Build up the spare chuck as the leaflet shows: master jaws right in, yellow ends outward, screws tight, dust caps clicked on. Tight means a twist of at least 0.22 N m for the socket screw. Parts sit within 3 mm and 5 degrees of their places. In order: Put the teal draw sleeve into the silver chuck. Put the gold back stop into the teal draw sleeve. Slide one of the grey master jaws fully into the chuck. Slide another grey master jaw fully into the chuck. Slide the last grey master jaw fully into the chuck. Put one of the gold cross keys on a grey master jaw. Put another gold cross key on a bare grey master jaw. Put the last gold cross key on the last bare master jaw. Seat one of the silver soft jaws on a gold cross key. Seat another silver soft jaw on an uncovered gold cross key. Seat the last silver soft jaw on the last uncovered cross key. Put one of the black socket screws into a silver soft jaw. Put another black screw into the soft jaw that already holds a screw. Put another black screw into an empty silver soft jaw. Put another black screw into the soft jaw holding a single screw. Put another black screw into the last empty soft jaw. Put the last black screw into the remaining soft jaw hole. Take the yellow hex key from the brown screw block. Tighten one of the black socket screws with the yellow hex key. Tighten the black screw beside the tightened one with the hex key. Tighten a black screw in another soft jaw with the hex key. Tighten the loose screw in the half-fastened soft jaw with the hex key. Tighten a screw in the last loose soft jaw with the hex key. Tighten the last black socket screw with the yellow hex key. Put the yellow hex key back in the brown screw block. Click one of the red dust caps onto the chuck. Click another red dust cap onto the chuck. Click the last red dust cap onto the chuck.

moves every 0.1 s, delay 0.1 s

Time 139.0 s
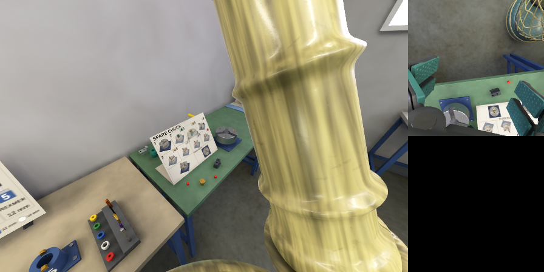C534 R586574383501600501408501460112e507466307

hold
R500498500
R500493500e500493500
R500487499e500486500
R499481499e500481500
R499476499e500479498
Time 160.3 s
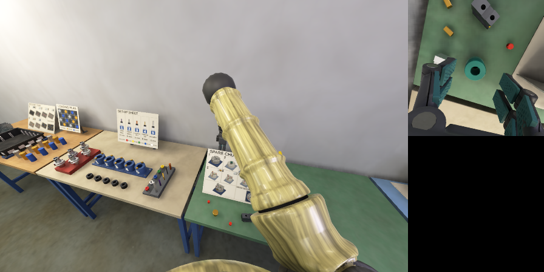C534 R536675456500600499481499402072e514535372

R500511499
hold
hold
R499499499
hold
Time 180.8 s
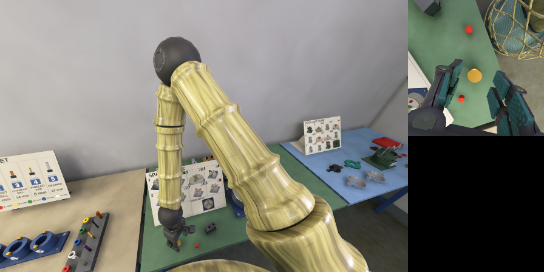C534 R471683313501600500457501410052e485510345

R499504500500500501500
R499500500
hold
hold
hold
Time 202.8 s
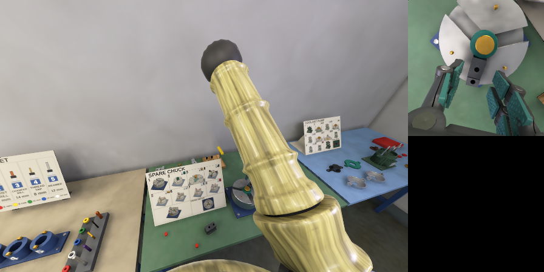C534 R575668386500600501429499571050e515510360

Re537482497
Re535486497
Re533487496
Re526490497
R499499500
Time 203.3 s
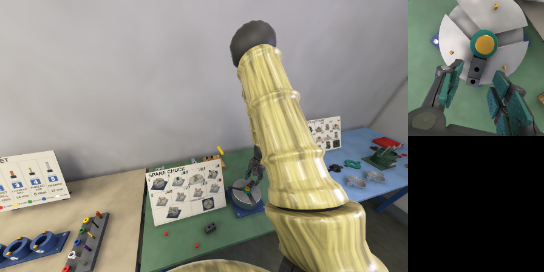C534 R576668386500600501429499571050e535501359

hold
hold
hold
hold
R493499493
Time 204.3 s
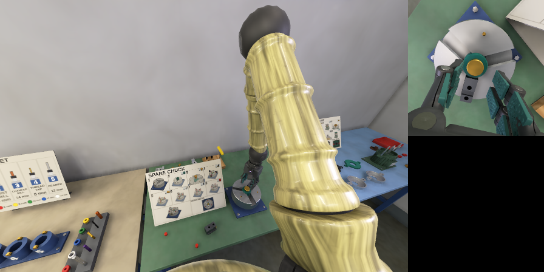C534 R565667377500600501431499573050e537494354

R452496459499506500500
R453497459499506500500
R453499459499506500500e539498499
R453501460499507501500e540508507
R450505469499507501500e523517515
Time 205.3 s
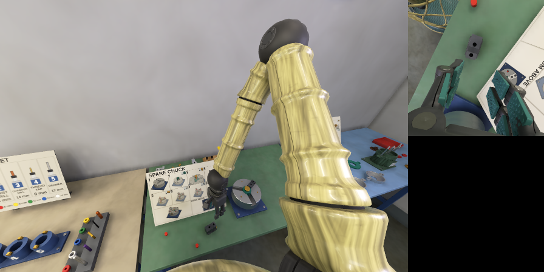C534 R513672340501600500450500586050e553503362

R500529482500501501500e516549526
R504521486
R503511491
hold
R500500499
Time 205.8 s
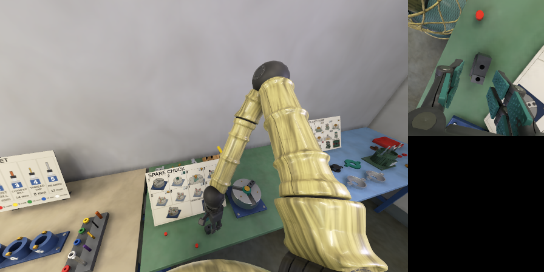C534 R511684332501600500452500588050e557525374

hold
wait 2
R500500500
R501501500
hold
hold
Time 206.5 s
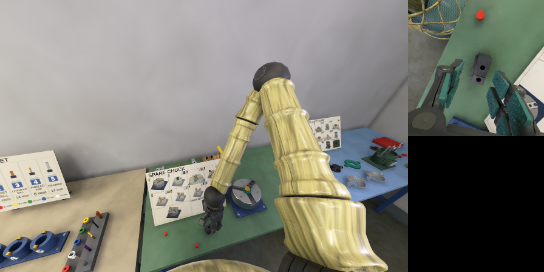C534 R511685332500600501452500588050e558525374

hold
R496505502
R493511503499501500500
R494517503
R496519503
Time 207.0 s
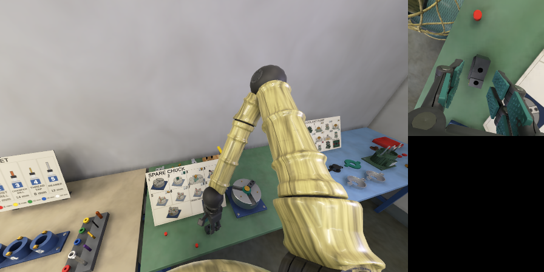C534 R510688333500600500452500588050e556528375

R498517501
R499513500
R500507500
hold
hold
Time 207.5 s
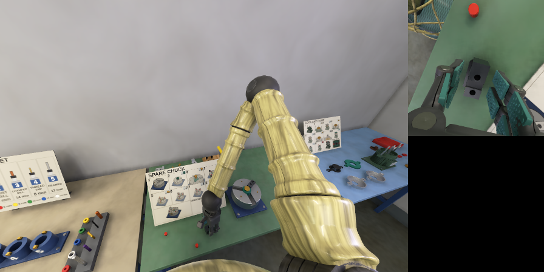C534 R509695333500600500452501588050e555536378

hold
R500500499500500500460
R500500500500500500460
R499500500500500500460
R499499500500500500473
hold
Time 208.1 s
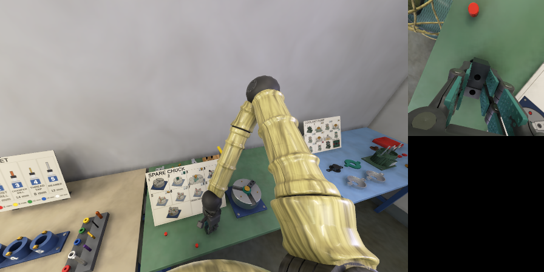C534 R509695333500600500452500588026e555536378

hold
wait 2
R500493499500501500500
R500485499500502500500
R502472502500507500500
R504458508500514500500
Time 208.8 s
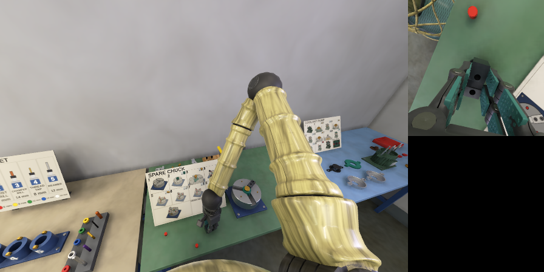C534 R509691333500600499455501589026e556533377

R511451516500523500500e536448472
R521453525500530500500e548450467
R535461531500535500500
R549471529501538499500
R559482523501541499500
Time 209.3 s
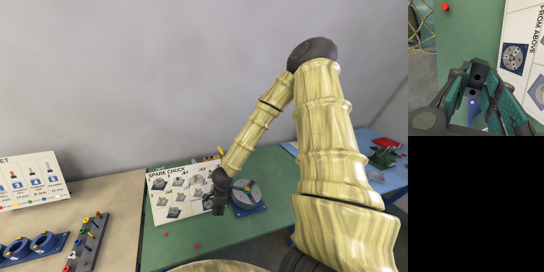C534 R521669345499600500504501600026e577509362

R565491516500542499500
R568497509500542499500
R568500502500542498500
R566504495500540498500e539493463
R563508489500537498500e526491469
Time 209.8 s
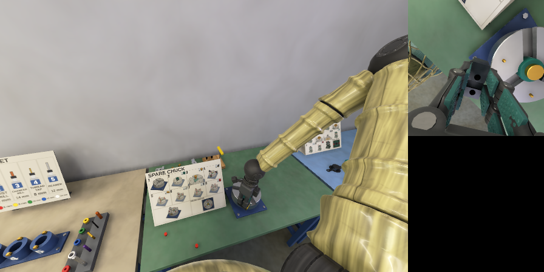C534 R557666350498600500573501568026e618507340

R549514486500532498500e518500482
R527523484500524498500e523523496
R509526489500517498500e526536504
R500518499500510499500
R497507505500505500500
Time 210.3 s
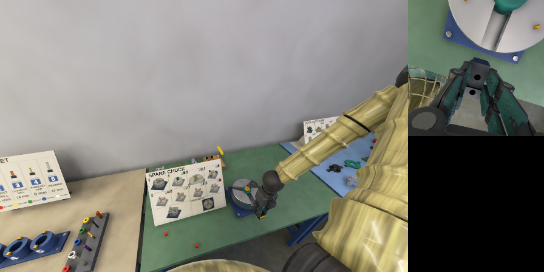C534 R574677344500600501596500528026e632514332

hold
R496498499
hold
hold
hold
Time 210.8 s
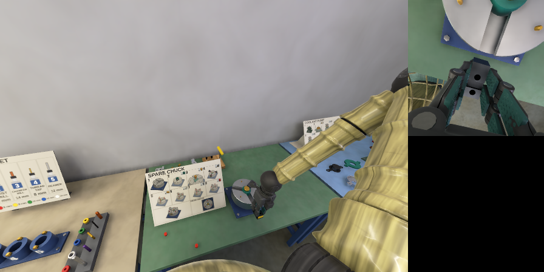C534 R573678345500600501597500526026e634518334

hold
R501500501
hold
hold
R499497499
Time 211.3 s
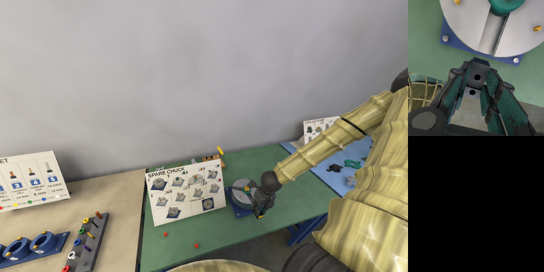C534 R573679346500600501597500526026e634518334

hold
hold
R500498501
R500498503
R500497503
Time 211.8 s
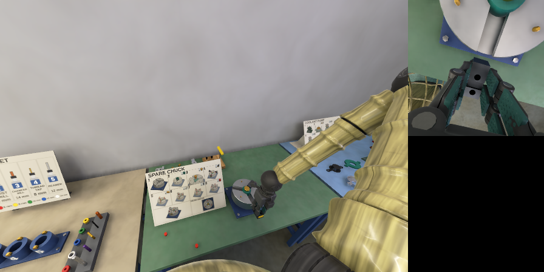C534 R574678346500600501597500526026e634517333

R500497503
R499497504500500501500
R498498505
R498499505
R498499505
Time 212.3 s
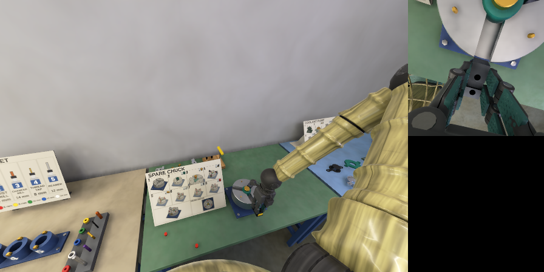C534 R573678349499600501597501526026e632516334

R498498505
R498498505
R498498505
R498498505
R498498505
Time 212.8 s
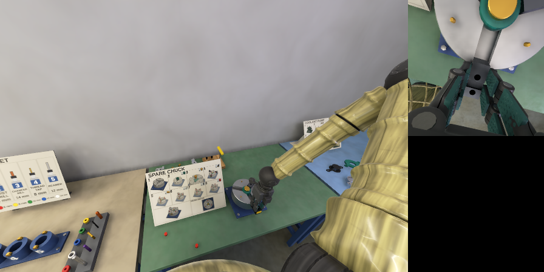C534 R573678351499600501597501526026e631516336

R498499505
R498499505
R498498505
R498498505
R498498505
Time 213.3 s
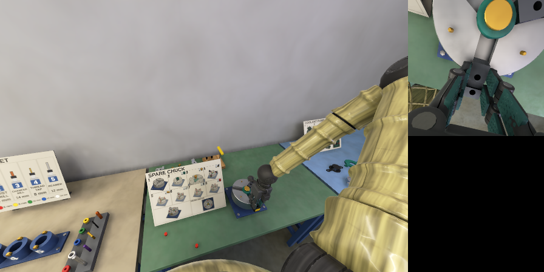C534 R572678355499600501597501526026e629515337

R498499505
R498499505
R498498505
R498498506
R498498506e501502500
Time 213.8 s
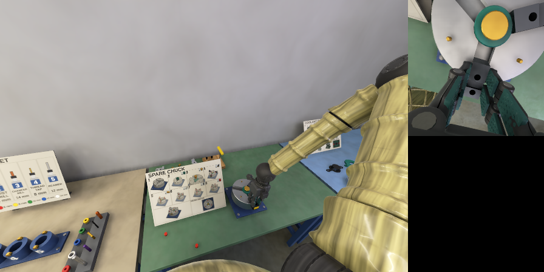C534 R571678357499600501597501526026e627515339

R499499505e501502500
R499499504e498501501
R499498505
R498498506
R498499506
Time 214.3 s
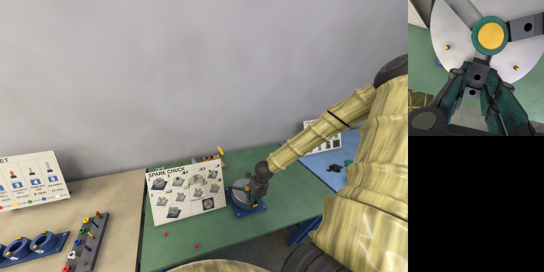C534 R570678360499600501597501526026e627516339

R499499505
R499498505
hold
hold
R500499500
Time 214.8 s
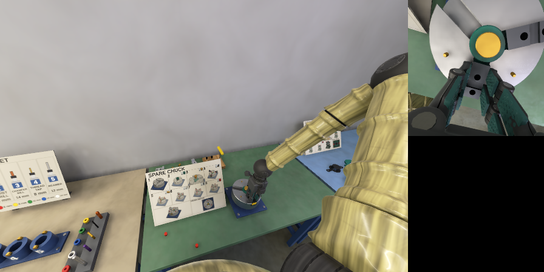C534 R570678363499600500597501526026e626516340

hold
R500500500500500499524
hold
hold
hold
R500497499
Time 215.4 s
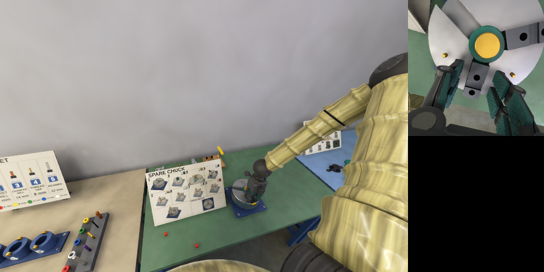C534 R570678363500600501597500526050e625516341

R500489499
R498479503501499500500
R494469513501497500500
R491465526500495500500e494479487
R487471542499492500500
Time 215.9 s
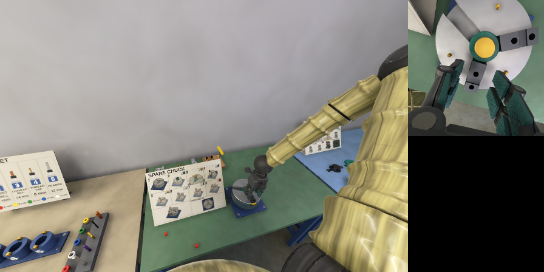C534 R569670365500600502596500528050e623508337

R485481554499490500500
R483489560500489500500
R482494561500488500500
R481496560500487500500
R479498559501487501500
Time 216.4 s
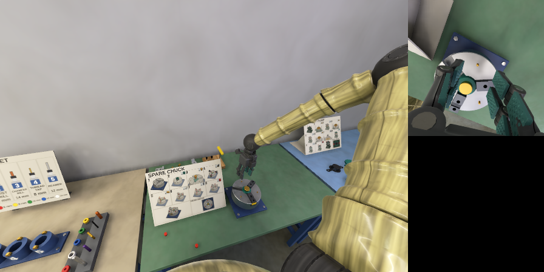C534 R561659393500600500589500545050e622512341

R475500558501486501500
R471501555501485500500
R463501550501485500500e464515531
R455500543502485500500
R448499534502485500500
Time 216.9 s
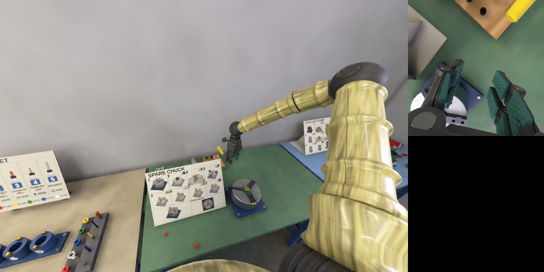C534 R549659421500600499576501565050e610524357

R443499525501485501500
R440500516501484501500
R438501508501485500500
R436501501501485500500e454503516
R436500495501485500500e455502513
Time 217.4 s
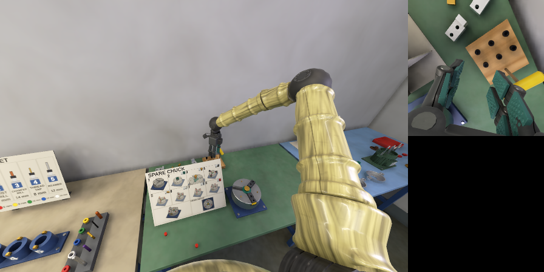C534 R519659435500600499555501584050e587530370

R437501491501486501500e456503511
R438504490501487501500
R439508491501488500500
R440514491500488500500
R443521491500490500500
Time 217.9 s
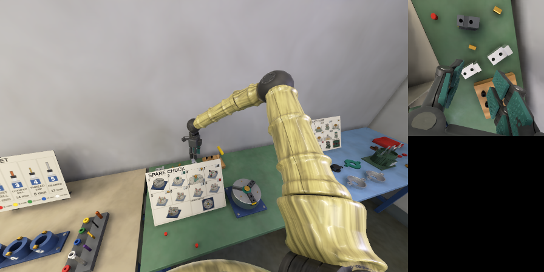C534 R482660432500600500529500596050e562532377

R451528492500491501500
R467533494501493501500
R483535497501495501500e478523506
R493528499e487517504
R498519499e494512503
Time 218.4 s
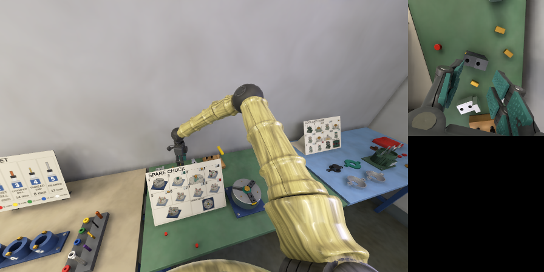C534 R460676429500600500514500599050e542545381

R500509499e498505501
hold
hold
hold
hold
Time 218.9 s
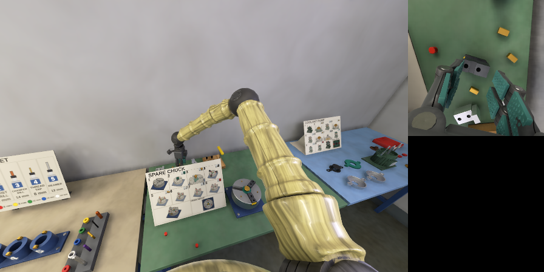C534 R459681429500600500514500599050e541548382

R500500500
hold
R499499499
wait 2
R500501500500500500531
R499508499
R497516497500501500500
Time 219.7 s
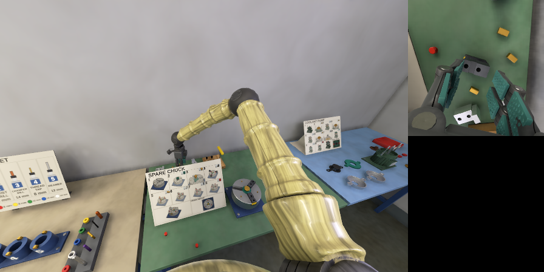C534 R459681429500600500514500599050e541548382

R498522497
R499525499
R500525500
R500525499
R500522499
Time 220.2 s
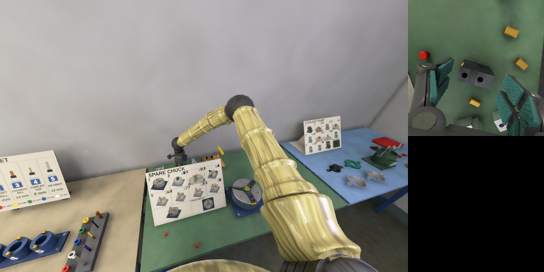C534 R459692428500600500515500599081e537556383

R500517499
R499509500
hold
hold
hold
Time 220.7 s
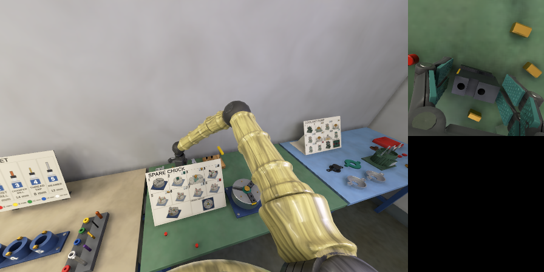C534 R458700428500600500515500599081e536561383

R500500500500501500460
R500500500500501500460
R500500499500500500460
R501500499500499499460
R500500500500500499490
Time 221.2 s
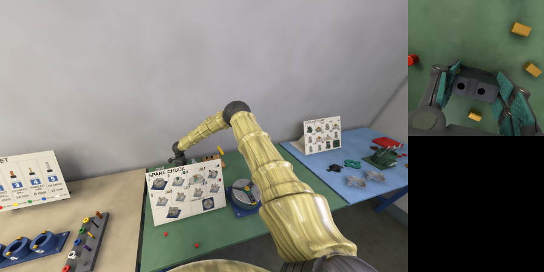C534 R458700428499600500515500599059e536561384

R500500500500500500490
R500499500500500500490
hold
R499495500
R499488500
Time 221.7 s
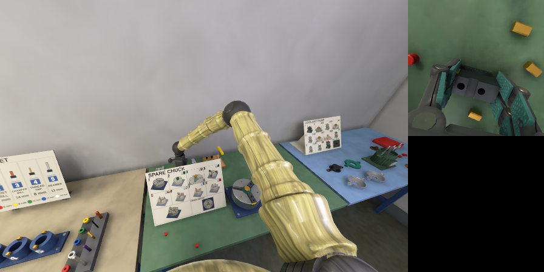C534 R459700428500600500515500599058e536561383

R499478500e502483498
R498469499500499500500e505478497
R495475499e502483497
R493497498500499500500
R493512499
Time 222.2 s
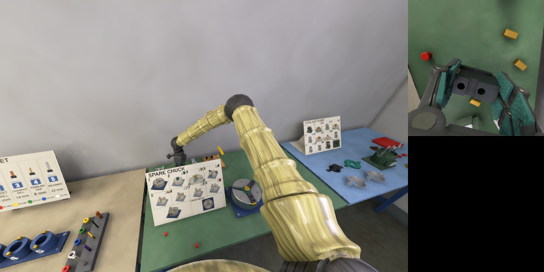C534 R457690428500600500514500599058e537554383

R497516500
R500509500
R501503499
hold
hold
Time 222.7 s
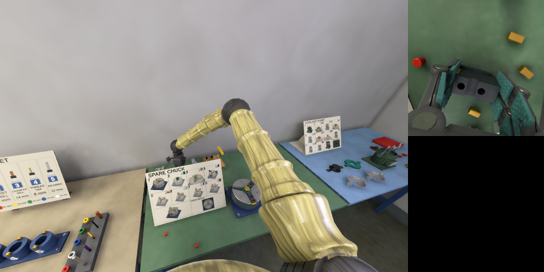C534 R456696428500600500514500599058e534559383

hold
R500499499
R500501499
R500504499
R499504500
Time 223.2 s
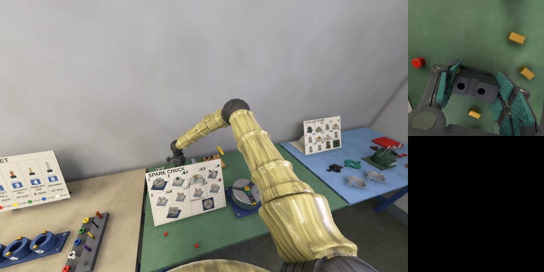C534 R456697427500600500514500599058e534559383

R499504500
R500504500
R500504499
R500504499
R500503499
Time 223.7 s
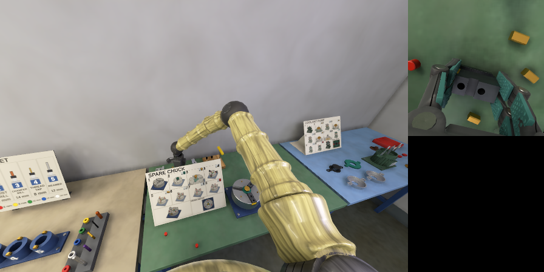C534 R456700428500600500514500599058e534562383

hold
R500498499
hold
hold
hold
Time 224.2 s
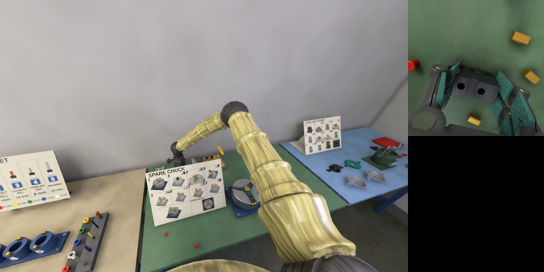C534 R456700427500600500514500599058e534562383

hold
hold
R500500500500500500530
hold
hold
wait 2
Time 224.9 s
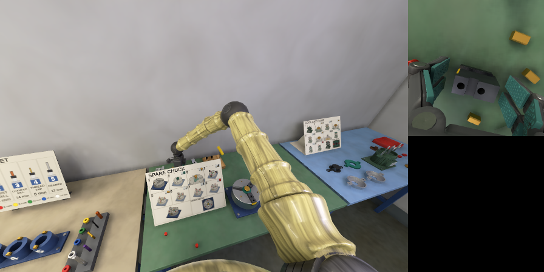C534 R456700428500600500514500599089e534562383

hold
R500496499
R500486499
R500477500
R500470500
R500467500
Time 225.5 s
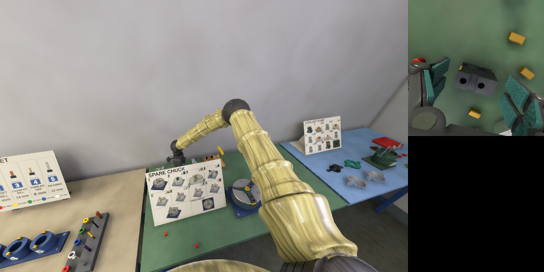C534 R456696427500600500514500599089e535558383

R499466500
R499469500
R500475500
R500483500e501487497
R500491500e499492498
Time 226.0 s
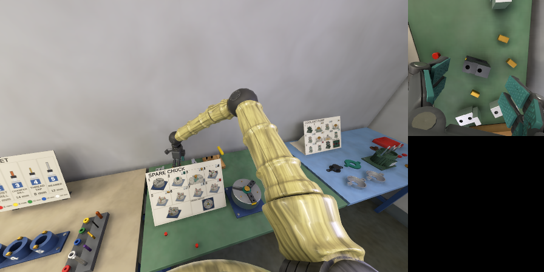C534 R456678428500600500514500599089e540548381

hold
hold
hold
R500501501500493500461
R500503502500486500500
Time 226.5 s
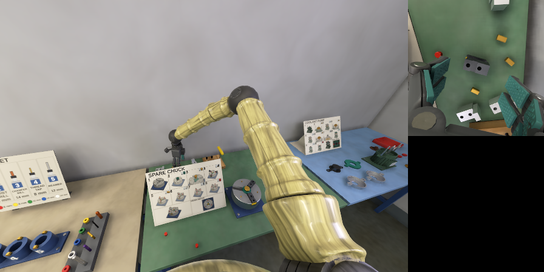C534 R456676427500600500514500599089e540546381

R500505503500477501500
R500506503500469502500
R500506503500464502500
R500506503500461502500
R500505503500459502500e508515503
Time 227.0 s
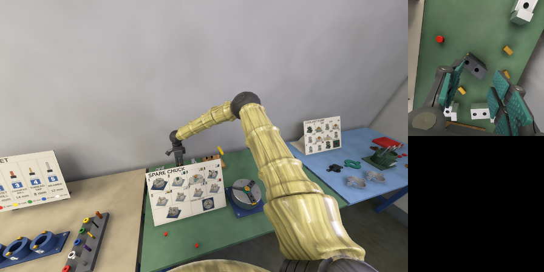C534 R456679429499600499474500597050e544553383

R500505502500459501500
R500505503499459501500
R500506503499461501500
R501506503499466501500
R500505502499472501500
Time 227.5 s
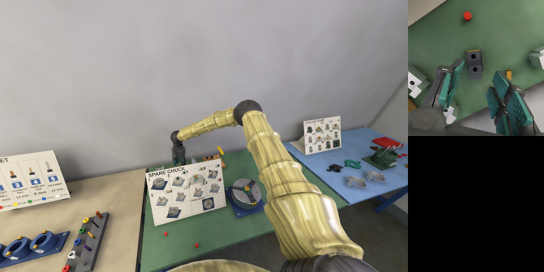C534 R457681431498600496414501552050e548562384

R500504502500480501500
R500504502500487500500
R500503501500494500500
hold
hold
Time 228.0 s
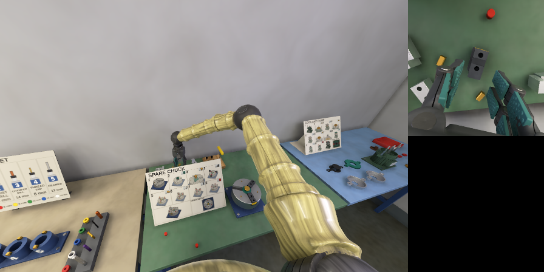C534 R457684432499600495401500514050e548566385

hold
R500499500
R500501500
R500510500
R500519499
R500523499
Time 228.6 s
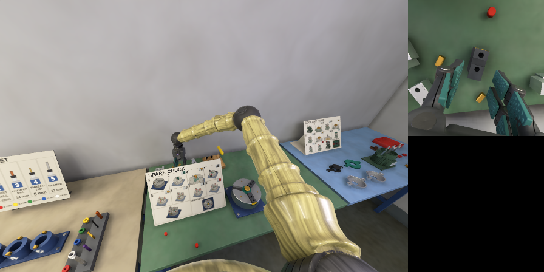C534 R457686432499600495401500514050e548567385

R500521499e494509500
R500512500
hold
hold
hold
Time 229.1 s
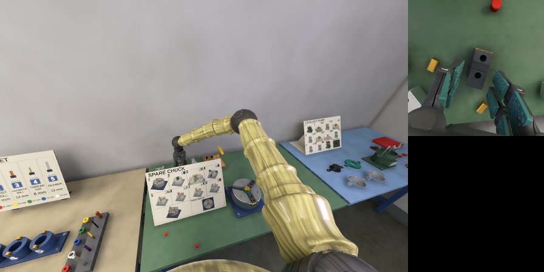C534 R457694432499600495401500514050e545572385

R500500499500499500460
R500500499500499500460
R499499500500500500460
R499499500500500500469
hold
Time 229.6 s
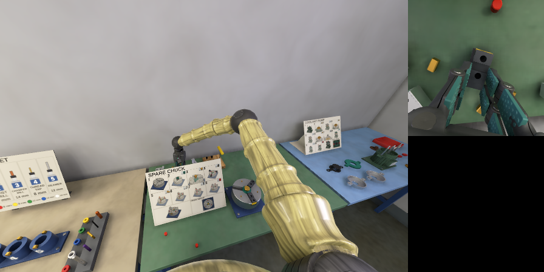C534 R457694432499600495401500513026e545572385

hold
R500497500
R500488500500502500500
R500476500500504500500
R500460499500509500500
R500446499500515500500
